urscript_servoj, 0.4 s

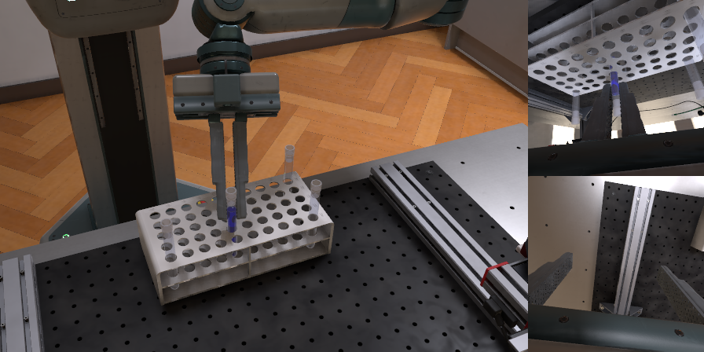R joints 91 34 -65 78 85 -115 42, 693 -276 209, 0 0 -100, 0 100 0, 128. L joints 83 31 -87 126 41 -83 79, 638 43 92, 68 -21 -71, 29 96 0, 11. Torso joints 606. Camera 1113 -114 555, -71 30 -63, 37 93 2
servoj([1.5876, 0.5994, -1.1269, 1.3555, 1.4794, -2.0147, 0.7382]) # right
rq_move(0) # right
servoj([1.4430, 0.5480, -1.5113, 2.1949, 0.7071, -1.4517, 1.3716]) # left
rq_move(232) # left
set_torso([0.606])

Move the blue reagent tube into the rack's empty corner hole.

servoj([1.5840, 0.6009, -1.1273, 1.3588, 1.4783, -2.0118, 0.7391]) # right
servoj([1.5138, 0.5466, -1.4565, 2.1986, 0.8118, -1.4864, 1.3499]) # left
rq_move(240) # left
set_torso([0.608])
